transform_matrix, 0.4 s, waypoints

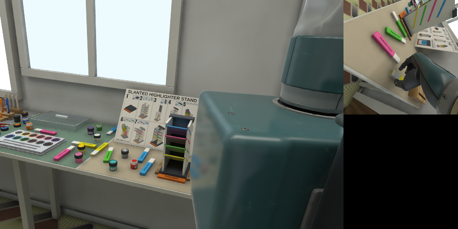R 621 -251 34, 37 -10 -92, 27 96 0, 18, tips 15 24 125, 16 70 126, 6 44 74, -10 40 66, -21 39 60. Base. Camera -188 163 542, 95 -4 -32, -2 -100 8
matrix: -0.889 0.268 0.370 0.621 0.249 0.963 -0.099 -0.251 -0.383 0.004 -0.924 0.034; gripper: 0.018; thumb: 0.015 0.024 0.125; index: 0.016 0.070 0.126; middle: 0.006 0.044 0.074; ring: -0.010 0.040 0.066; little: -0.021 0.039 0.060
base: 0.000 0.000 0.000

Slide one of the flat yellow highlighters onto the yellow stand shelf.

matrix: -0.891 0.267 0.368 0.621 0.248 0.964 -0.099 -0.251 -0.381 0.003 -0.925 0.015; thumb: 0.015 0.024 0.124; index: 0.015 0.070 0.125; ring: -0.010 0.040 0.065; little: -0.021 0.038 0.060
